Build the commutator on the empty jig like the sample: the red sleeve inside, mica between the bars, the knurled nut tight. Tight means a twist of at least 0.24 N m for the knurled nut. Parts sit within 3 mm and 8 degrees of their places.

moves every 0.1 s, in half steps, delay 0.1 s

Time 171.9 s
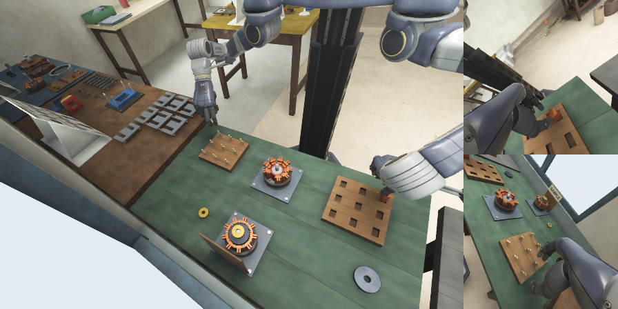C551 R461629403500600500496500400052t515514624i524581626m506580625r490540566l479539559e472615496 L583642322500600500447500415009t515470624i515436625m506457574r490460566l479461559e633569324

hold
L502502504
L503508503
L503514501e497500499
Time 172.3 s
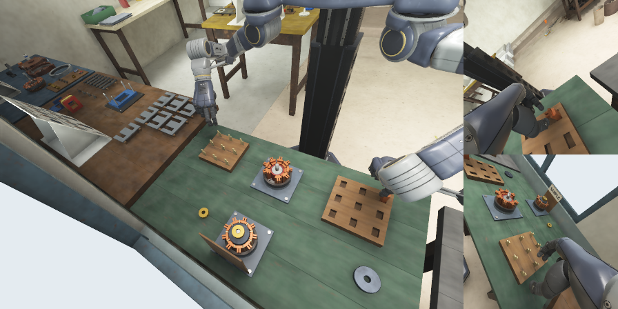C551 R461629403500600500496500400052t515514624i524581626m506580625r490540566l479539559e472615496 L583643322500600500447500415009t515470624i515436625m506457574r490460566l479461559e633570324

L503516501
L503512501
L502508499
hold
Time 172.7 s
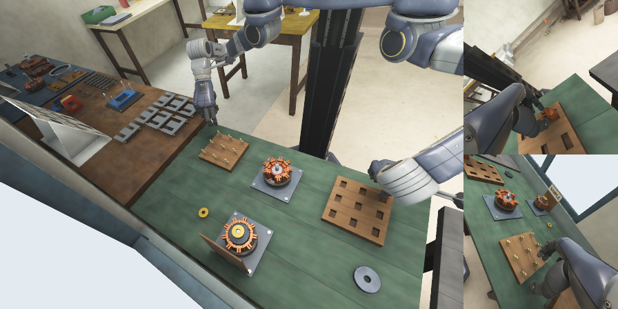C551 R461629403500600500496500400052t515514624i524581626m506581625r490540566l479539559e472615496 L584646322500600500447500415009t515470624i515436625m506457574r490460566l479461559e633571324

hold
L501500502
hold
Lt500495500i500503500
Li501504500
Lt500495500
Lt500495500i501504500
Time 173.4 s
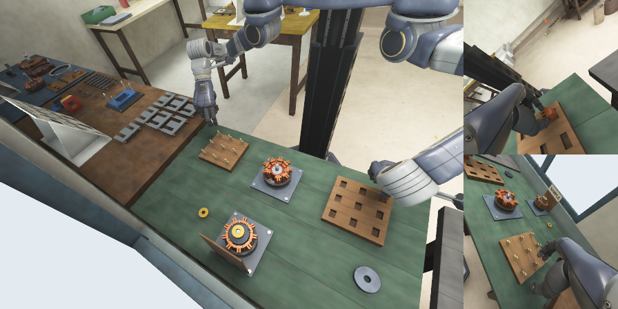C551 R461629403500600500496500400052t515514624i524581626m506580625r490540566l479539559e472615496 L583647322500600500447500415004t515467624i515439625m506457574r490460566l479461559e633571323

Lt500496500i500504500
Lt500499500i500504500
Lt500496499i500503499
Lt501490496i501508497m500500498r500500498l500500498
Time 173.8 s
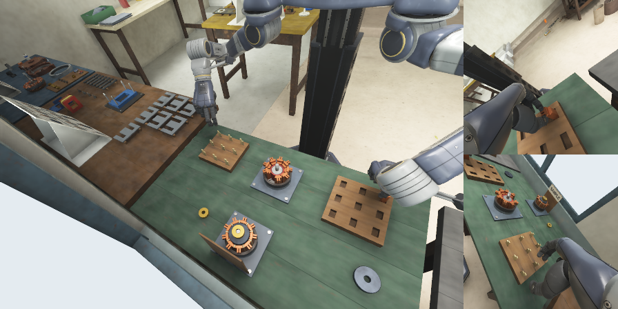C551 R461629403500600500496500400052t515514624i524581626m506580625r490540566l479539559e472615496 L583647322500600500447500415000t515464625i516442626m506457574r490460566l479461559e633571323

Lt501484494i502513495m500500497r500500497
Lt502484494i503514494m500500497l501500497
Li503515494m500500497r500500497
Lm500500497r500500497l501500498
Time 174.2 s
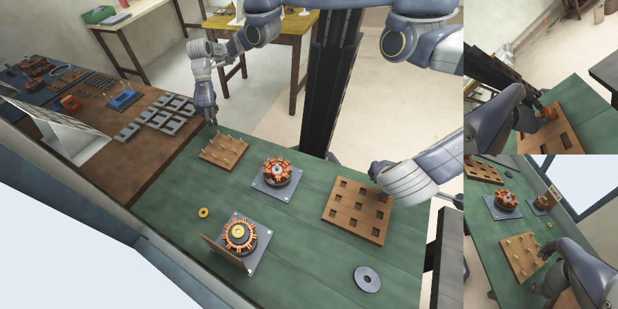C551 R461629403500600500496500400052t515514624i524581626m506580625r490540566l479539559e472615496 L584647322500600500447500415000t515462624i516443625m506456572r490460563l479461557e633571323

Lm500500497l500500498
Lm500500497r500500497l500500498
hold
Lm500500497r499499497l500499498
L501496502
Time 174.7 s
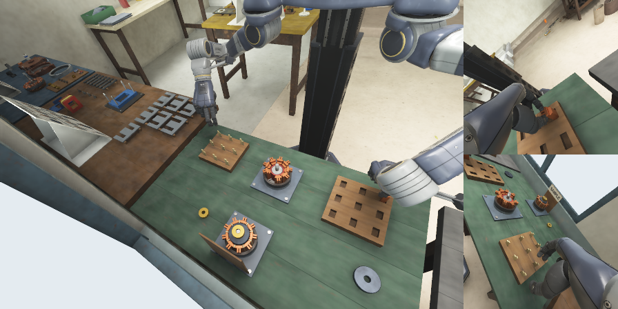C551 R461629403500600500496500400052t515514624i524581626m506580625r490540566l479539559e472615496 L583647322500600500447500415000t515462624i517443625m506456567r491460559l479460554e633571323

L502492504m500500497l500499498
L502484504
L501474502500498500500i501514495m500499498r500499499l500499499
L502458499500486500500
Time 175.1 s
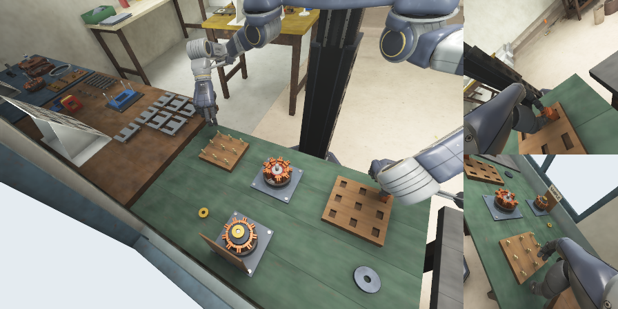C551 R461629403500600500496500400052t515514624i524581626m506581625r490540566l479539559e472615496 L583645322500600500447500415000t515462624i517443625m507456564r490459557l479459552e633570324

L503446501500472500500e520474511
L501446502500466500500r500499499
L495452504500464500500
L473466507499466498500e498486501
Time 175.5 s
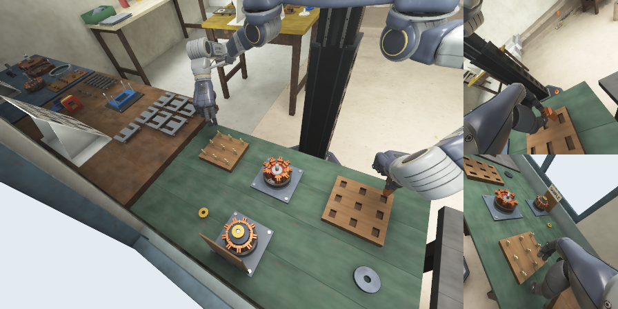C551 R461629403500600500496500400052t515514624i524581626m506581625r490540566l479539559e472614496 L584635322500600500463500407000t515462624i516442625m507455563r490458556l478458551e637565326

L451480508499472498500
L438490507499476498500
L434496509499476498500e460502482
L435498510498478496500
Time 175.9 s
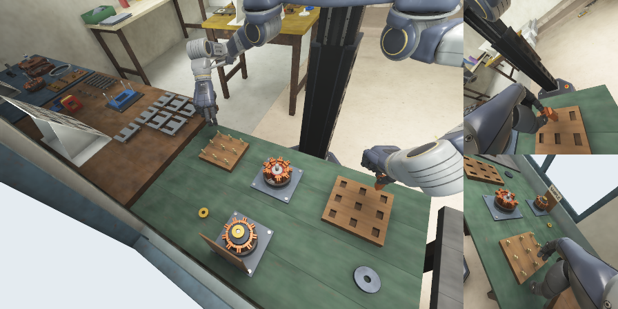C551 R461629403500600500496500400052t515514624i524581626m506580625r490540566l479539559e473614496 L574630323501600500485500401000t515462624i516442625m507455563r490458556l478458551e634564324

L437498511498478496500
L437496510499478498500e457502486
L434496509501478497500
L434494509501478497500
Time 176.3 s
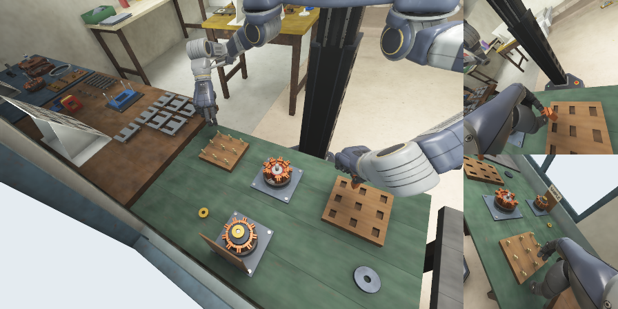C551 R461629403500600500496500400052t515514624i524581626m506581625r490540566l479539559e472615496 L560629325504600500502500400000t515462624i516442625m507455563r490458556l478458551e624565321

L434494509499478498500e455500491
L435496510499478498500
L437498510499478498500
L437498510502478499500e456500495
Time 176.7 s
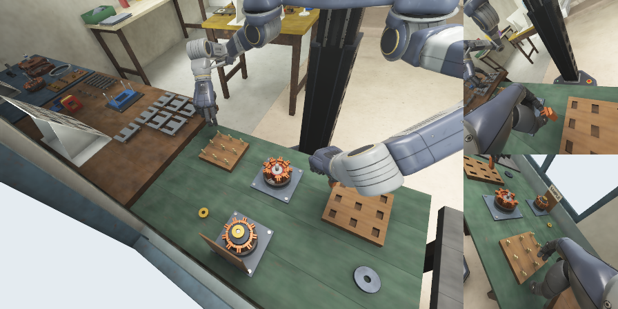C551 R461629403500600500496500400052t515514624i524581626m506580625r490540566l479539559e472615496 L544629327507600501519500402000t515462624i516442625m507455563r490458556l478458551e614565319

L437496510501478497500
L436496508499478498500
L436498508499478498500
L436496508501478497500e455500502
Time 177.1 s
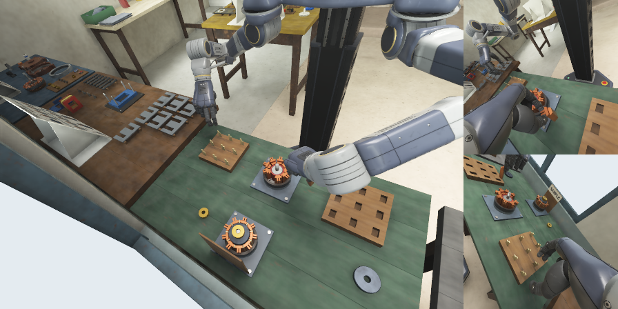C551 R461629403500600500496500400052t515514624i524581626m506581625r490540566l479539559e472615496 L530628329509600503536500407000t515462624i516442625m507455563r490458556l478458551e604566318

L439496511502476499500
L442496518500472500500
L446498525500468500500e477496503
L453498533500466500500
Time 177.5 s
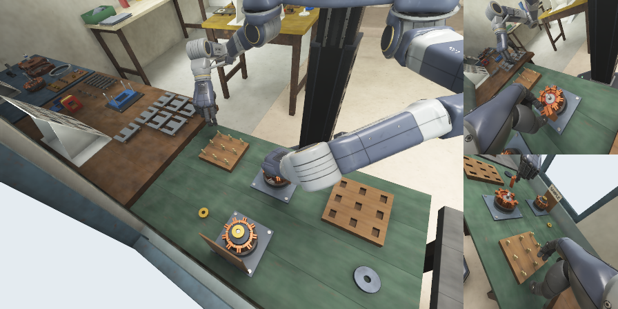C551 R461629403500600500496500400052t515514624i524581626m506581625r490540566l479539559e472615496 L516628331510599506553500415000t515462624i516442625m507455563r490458556l478458551e596566318

L462498534500466500500
L474502526501474502500e498488501
L486508519501482502500
L496506510i503515494
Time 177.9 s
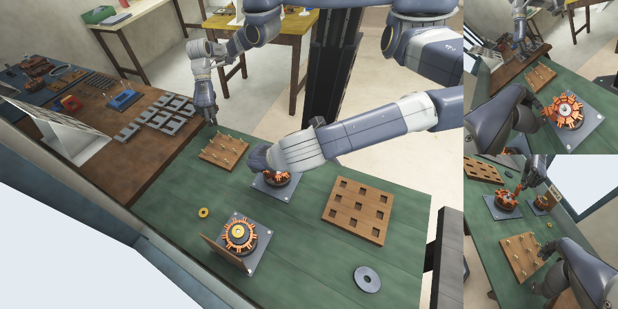C551 R461629403500600500496500400052t515514624i524581626m506580625r490540566l479539559e472614496 L506628338509599509571500430000t515462624i516442625m507455563r490458556l478458551e594564319

hold
hold
L505500496505496502500
L506504493510492502500
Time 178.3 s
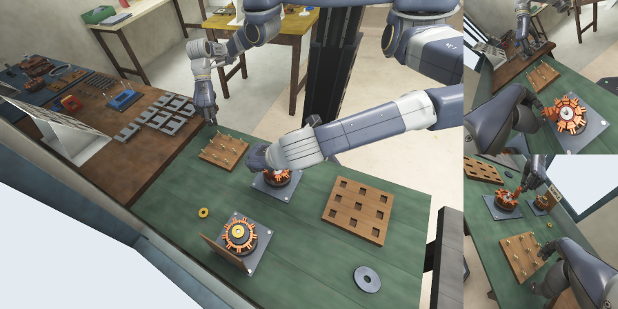C551 R461629403500600500496500400052t515514624i524581626m506580625r490540566l479539559e473614496 L505629339508599509574500433000t515462624i517443625m507455563r490458556l478458551e594564319

L507508495
L504512498
L503516501500500500500
L501518502
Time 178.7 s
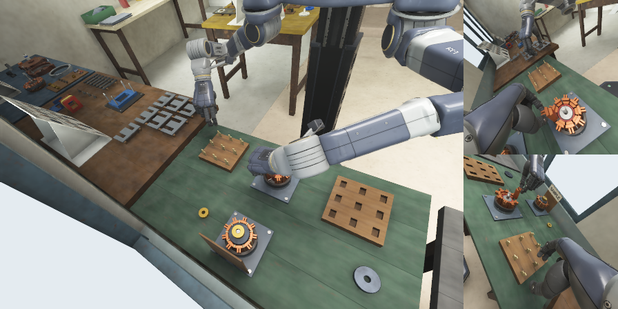C551 R461629403500600500496500400052t515514624i524581626m506581625r490540566l479539559e473614496 L506631338507599514576504436000t515462624i517443625m507455563r490458556l478458551e595567318

L503520501
L503520503502498499500
L503516501
L503512501
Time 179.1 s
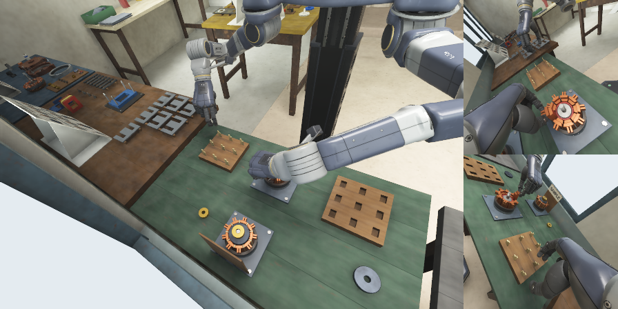C551 R461629403500600500496500400052t515514624i524581626m506580625r490540566l479539559e473614496 L506636338507599515577504436000t515462624i517443625m507455563r490458556l478458551e595570318

L503506501
hold
L503498501
hold
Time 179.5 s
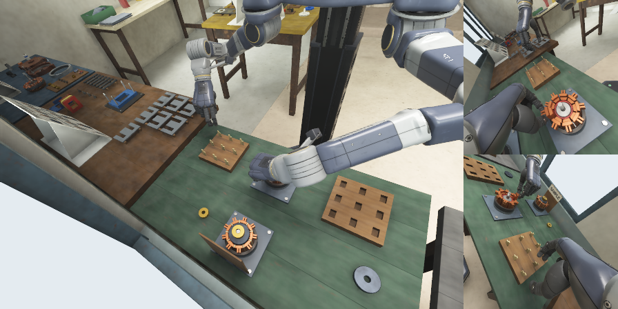C551 R461629403500600500496500400052t515514624i524581626m506580625r490540566l479539559e473614496 L506638338507599515577504436000t515462624i517443625m507455563r490458556l478458551e595571318

hold
hold
L503502501501498502500
L501506502499496503500
L502508499e500500500
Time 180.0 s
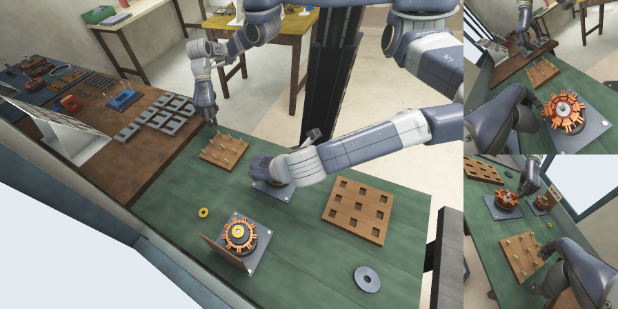C551 R461629403500600500496500400052t515514624i524581626m506580625r490540566l479539559e473614496 L506638338507599515577504437000t515462624i517443625m507455563r490458556l478458551e595572318

L502508499500498500500
L503508501
L503508501
L503504501
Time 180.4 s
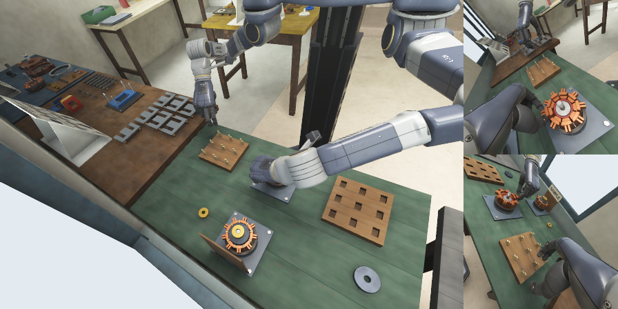C551 R461629403500600500496500400052t515514624i524581626m506581625r490540566l479539559e473614496 L506641338506599515578504438000t515462624i517443625m507455563r490458556l478458551e596572318

L503502501t503486495
hold
hold
hold
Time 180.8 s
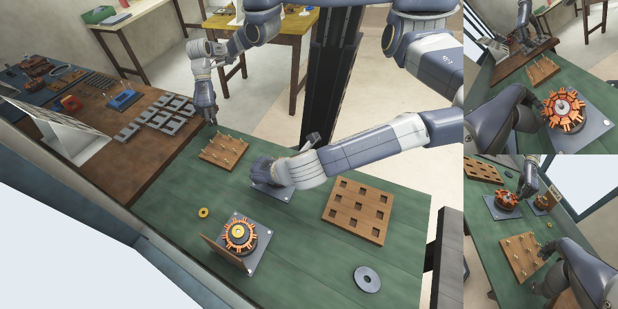C551 R461629403500600500496500400052t515514624i524581626m506581625r490540566l479539559e473614496 L506642338506599515578504438000t516462624i517443625m507455563r490458556l478458551e596573318

hold
L502500499
L502504499
L501506502
L502504504
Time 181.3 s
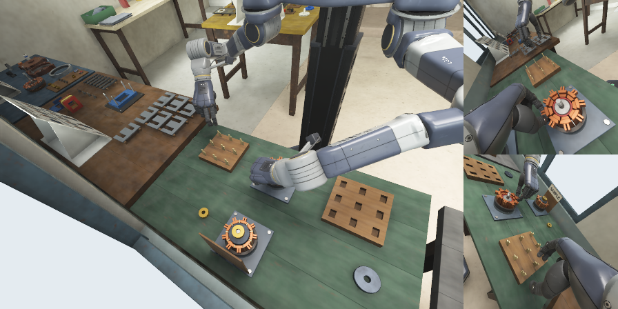C551 R461629403500600500496500400052t515514624i524581626m506580625r490540566l479539559e473614496 L506643338506599515578504438000t516462624i517443625m507455563r490458556l478458551e595573318

L503502501
hold
L503498501
hold
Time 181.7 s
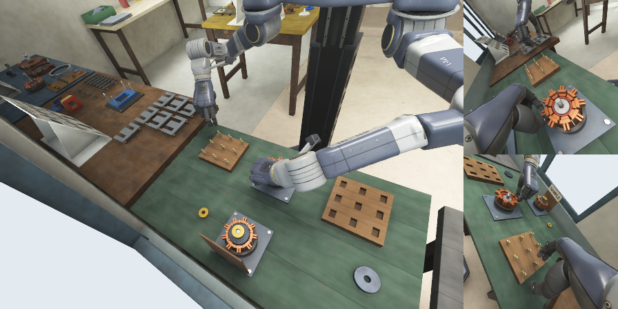C551 R461629403500600500496500400052t515514624i524581626m506580625r490540566l479539559e473614496 L506643338506599515578504438000t516462624i517443625m507455563r490458556l478458551e595574318

hold
Lt502488496i501513495
Lt501495498i500505498
Lt500501500i500499500
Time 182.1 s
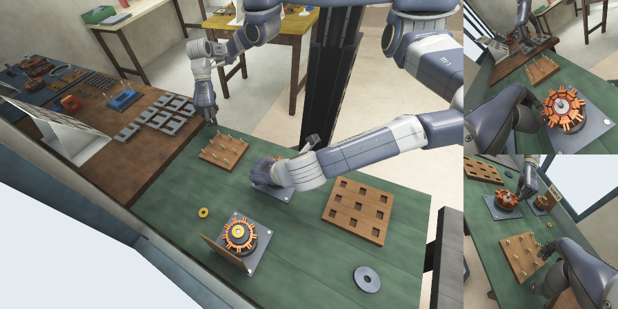C551 R461629403500600500496500400052t515514624i524581626m506580625r490540566l479539559e473614496 L506643338506599515578504438000t516463624i516443625m507455563r490458556l478458551e595574318

Lt500502500i501498500
Lt500502500i500498500
Li500499500
hold
Lt500501500m500500502r500502502l500501502
Lt500502500m500501507r500502506l500501503
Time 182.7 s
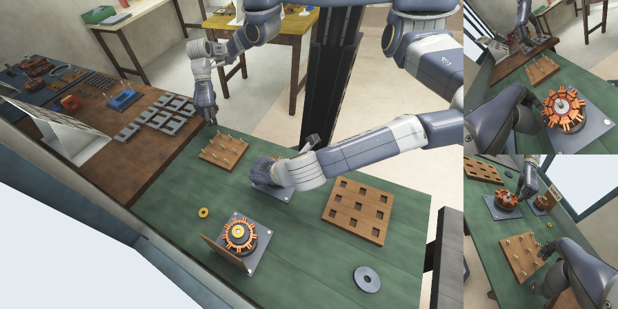C551 R461629403500600500496500400052t515514624i524581626m506580625r490540566l479539559e473614496 L506643338506599515578504438003t516465624i516440625m507455563r490458556l478458551e595574318

L502498499i499499500m500500506l501503504
L500494500m500500503l501501505
L500494500m500501504r500500502
Lr500500502l500500503
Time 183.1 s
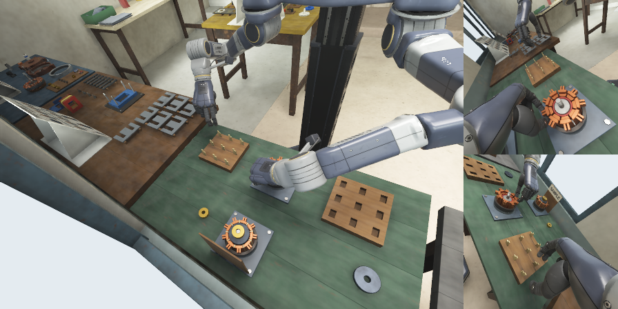C551 R461629403500600500496500400052t515514624i524581626m506580625r490540566l479539559e473614496 L506643338506599515578504438005t515467624i516439625m507456569r490460562l479461556e595574318

Lm500501504r500500502
Lr500500502
Lm500499502r500500502l500500501
Lr500500502e504516500
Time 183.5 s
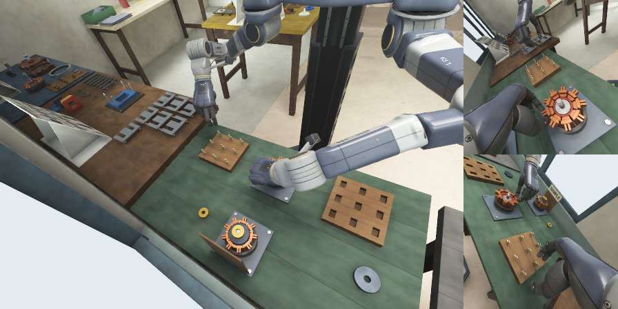C551 R461629403500600500496500400052t515514624i524581626m506580625r490540566l479539559e473614496 L506642338506599515578504438004t515467624i516439625m507457573r490460564l479461559e595574318

Le513542499
Le510560502
Le513578505
Le508572509
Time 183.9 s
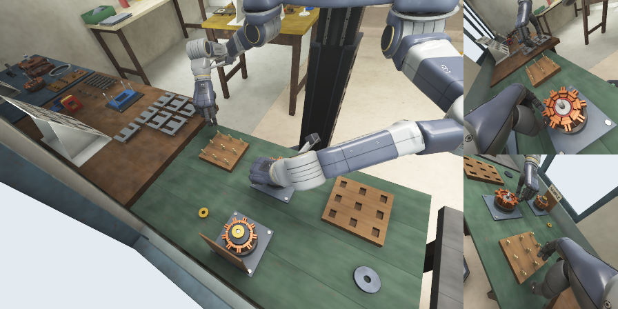C551 R461629403500600500496500400052t515514624i524581626m506580625r490540566l479539559e472615496 L506642338506599515578505438005t515467624i516439625m507456574r490460566l478461559e597581318

Le503564512
Le498564516
L502498504498500501500e493564520
L501498502e491562524
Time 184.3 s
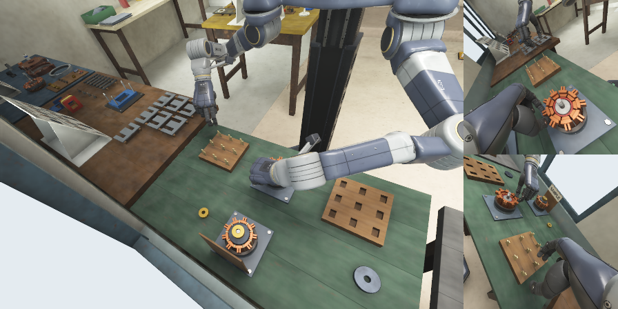C551 R461629403500600500496500400052t515514624i524581626m506580625r490540566l479539559e472615496 L506642338506599515579505438005t515467624i516439625m507456574r490460566l478461560e597596320

L503494501e488550523
L503478501500498500500e489524511
L503462501500492500500
L506452499500480500500
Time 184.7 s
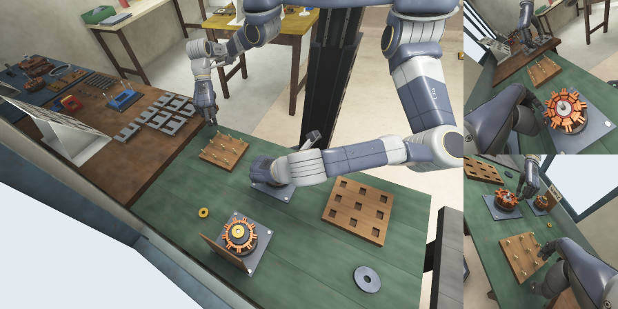C551 R461629403500600500496500400052t515514624i524581626m506580625r490540566l479539559e472615496 L506639338505599514580505440005t515467624i516439625m507456574r490460566l478461560e596606325

L517456493500470500500
L534470483498466501500
L548484475496466502500
L559492470496468500500e573506508
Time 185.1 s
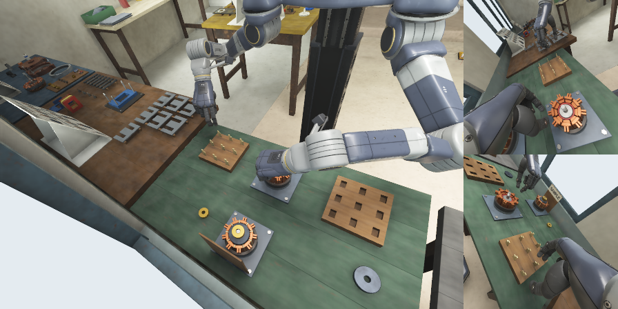C551 R461629403500600500496500400052t515514624i524581626m506580625r490540566l479539559e472615496 L510631335502599514591504459005t515467624i516439625m507456574r490460566l478461560e603605324

L563496469496468500500
L565496468496466500500
L563496469496466500500
L560496468495468498500e563504521
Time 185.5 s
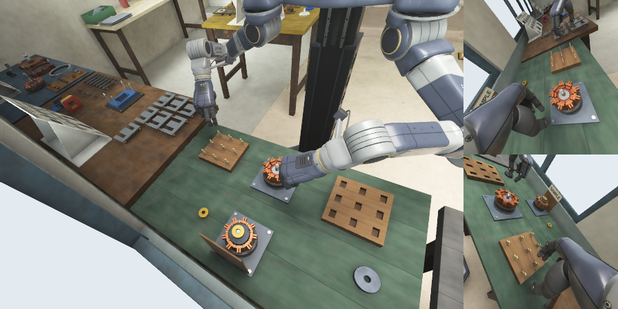C551 R461629403500600500496500400052t515514624i524581626m506580625r490540566l479539559e472615496 L524630328498599510599504484005t515467624i516439625m507456574r490460566l478461560e619607327

L558498469495468498500
L558496469495468498500
L560494468497468497500
L561492465497466497500e550496525
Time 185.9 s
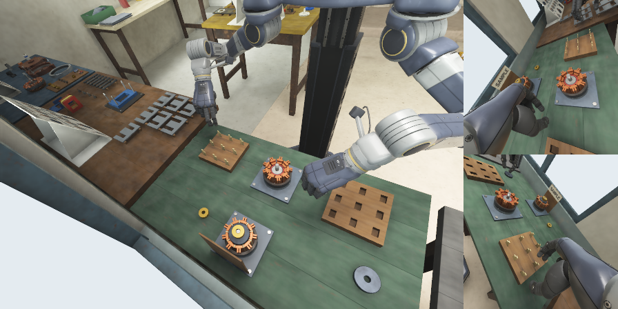C551 R461629403500600500496500400052t515514624i524581626m506580625r490540566l479539559e472615496 L537630320497600506600502509005t515467624i516439625m507456574r490460566l478461560e632609332

L561494465495466498500
L561496465494468496500
L562496467496468495500
L562496467497466497500
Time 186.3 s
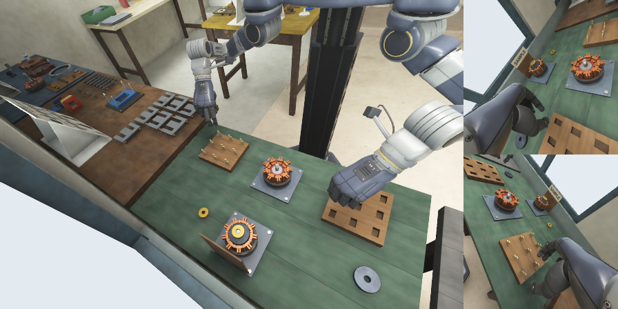C551 R461629403500600500496500400052t515514624i524581626m506580625r490540566l479539559e472615496 L550629312498600502594501534005t515467624i516439625m507456574r490460566l478461560e643609339

L555498472497470497500e532496523
L543498479498478496500
L527498486498486496500
L513498495
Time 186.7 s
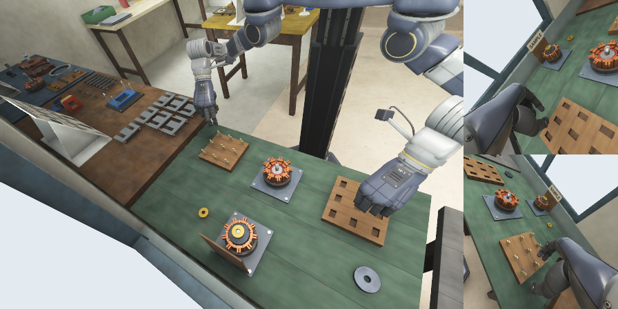C551 R461629403500600500496500400052t515514624i524581626m506581625r490540566l479539559e472615496 L561628306500600500585500553005t515467624i516439625m507456574r490460566l478461560e650609344

L504498500500498500500
hold
hold
Rt500499500m500499500
Rt500494501i498506501m499491497
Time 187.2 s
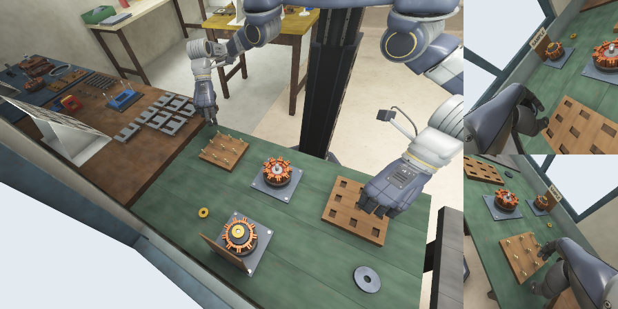C551 R461629403500600500496500400052t515514624i524581626m506580625r490540566l479539559e472615496 L562628306500600500584500554005t515467624i516439625m507456574r490460566l478461560e650609345

Rt500485501i496515501m499474482
Rt500479500i494518500m499467463
Rt500481498i494517497m500475459
Rm501490470
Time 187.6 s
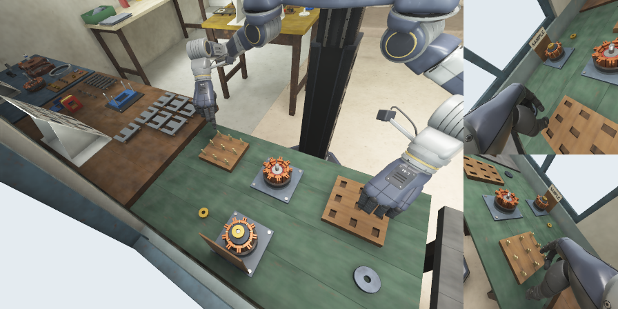C551 R461629403500600500496500400063t515495625i519598626m505548596r490540566l479539559e472615496 L562628306500600500584500554005t515467624i516439625m507456574r490460566l478461560e650609345

Rm501497489
Ri499502499m501500495
Rm500500497
R502500495500502500500t500507501i499488501
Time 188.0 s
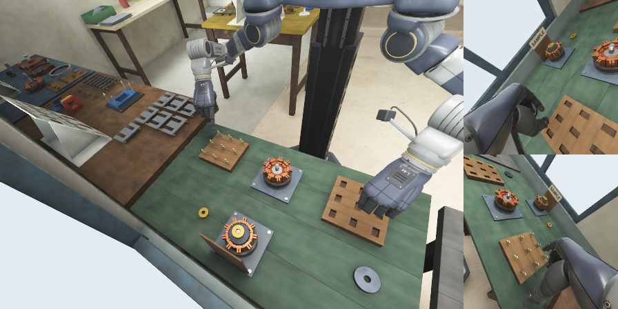C551 R461629403500600500496500400071t515488623i516605624m506543576r490540566l479539559e472615496 L562628306500600500584500554005t515467624i516439625m507456574r490460566l478461560e650609345

R504502483500506500500t500511501i499482502m500500499
R509506470500512500500t500514501i500484501
R513508455500518500500t500512500i500487500
R514508446500522500500t500512500i500488500
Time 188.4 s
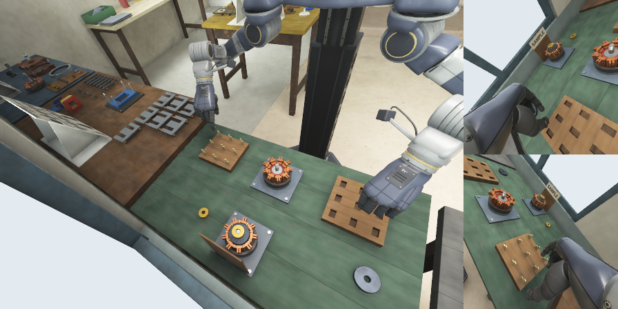C551 R462630398500600500490500401049t515501624i515587625m506543574r490540566l479539559e469615493 L562628306500600500584500554005t515467624i516439625m507456574r490460566l478461560e650609345

R513508444500522500500t500513500i500488500
R513510444498522501500t500512500i500488500
R511510445498524501500t500511500i500488500
R511510445500524500500t500509500i500488500
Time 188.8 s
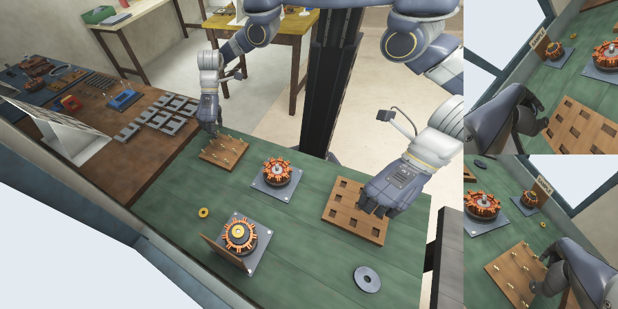C551 R465633385500600500473500404026t515516624i515572625m506543574r490540566l479539559e461615481 L562628306500600500584500554005t515467624i516439625m507456574r490460566l478461560e650609345

R511510445500522500500t500509500i500495500
R511510445498522501500t500510500i500495500
R513512444498522501500t500501499i500496499
R512518451501520502500t500503499i501492498m500500498r500501498l500501499e487500434
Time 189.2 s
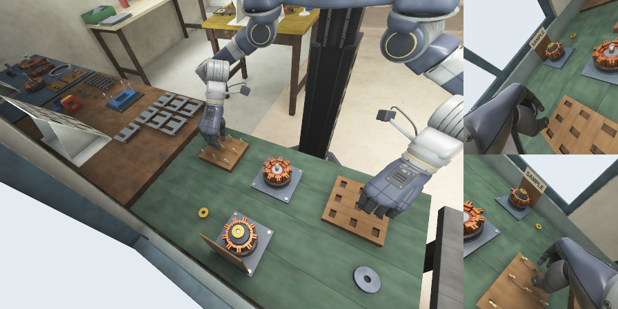C551 R467635372500600500456500410011t515527625i515563626m506543574r490540566l479539559e454616466 L562628306500600500584500554005t515467624i516439625m507456574r490460566l478461560e650609345

R508532464501516502500t500504500i500499500m500501500r499500500l500500501
R505538476498510501500t500503501m500500501r500500501
R505536491t500503500m500500501
R503524501t500503499i500498499r500500499l501500500
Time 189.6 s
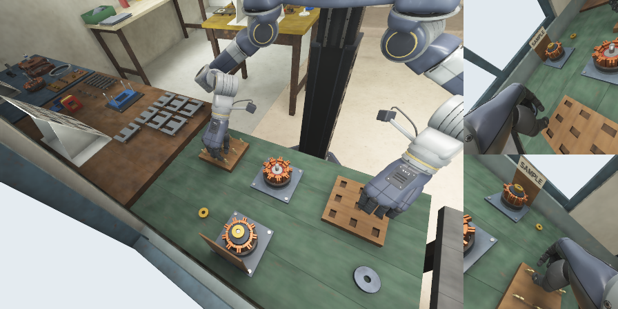C551 R469642365500600500447500415007t515530625i515561625m506544574r490540566l478539560e454618455 L562628306500600500584500554005t515467624i516439625m507456574r490460566l478461560e650609345

Rt500502500i500501500r499500500
Rr499500500
hold
R501500502500502500500
Rr501500500
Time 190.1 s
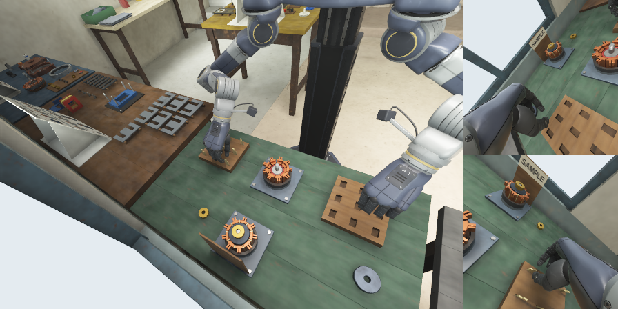C551 R469645365500600500447500415005t515532624i516561625m506543574r489540566l479539560e455620457 L562628306500600500584500554005t515467624i516439625m507456574r490460566l478461560e650609345

hold
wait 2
R499498503
Re494494501
hold
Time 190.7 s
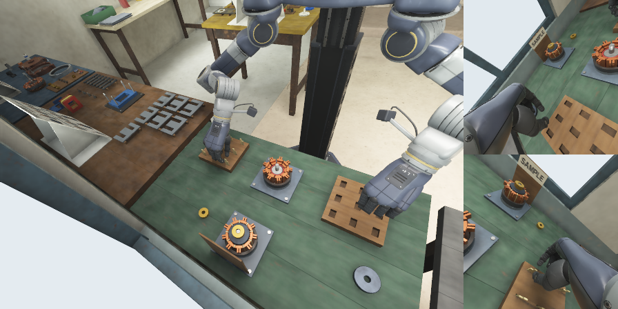C551 R469645365500600500447500415005t515532625i516561625m506543574r490540566l479539560e455620457 L562628306500600500584500554005t515467624i516439625m507456574r490460566l478461560e650609345

hold
R501500502
hold
R501502502
R501504502
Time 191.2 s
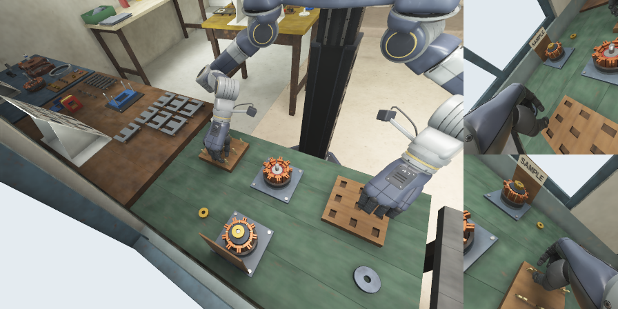C551 R469645365500600500447500415005t515532625i516561625m506543574r490540566l479539560e455620457 L562628306500600500584500554005t515467624i516439625m507456574r490460566l478461560e650609345

R503508501
R503512501
R501510502
R501506502
